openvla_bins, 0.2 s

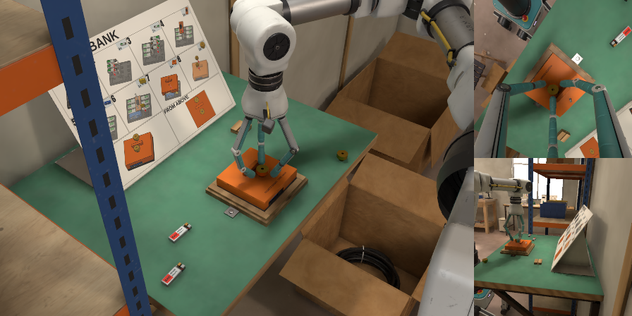R 51 21 985, 1 75 66, -88 -31 36, 35, tips 0 -24 199, 21 12 199, -21 12 200. Camera 1582, -1 -75 -66

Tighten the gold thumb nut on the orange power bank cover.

128 129 129 128 121 122 53 128 128 128 128 128 128 128 128 128
